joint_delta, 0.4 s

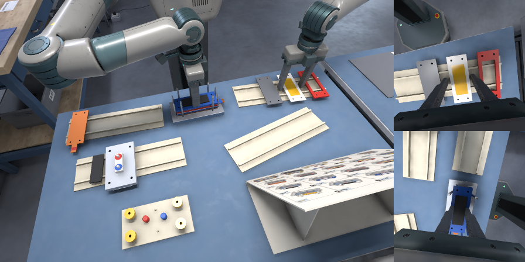R joints 83 25 -87 125 -95 94 9, 448 -52 68, 0 0 -100, -100 -2 0, 35. L joints 82 67 -94 133 -100 84 62, 431 330 24, 0 0 -100, 7 100 0, 73. Torso joints 660. Base. Camera 954 -119 603, -56 7 -82, 20 98 -5

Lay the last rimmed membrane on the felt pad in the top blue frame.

R504497500500503505503510 L503500502501505502498477 B500500500
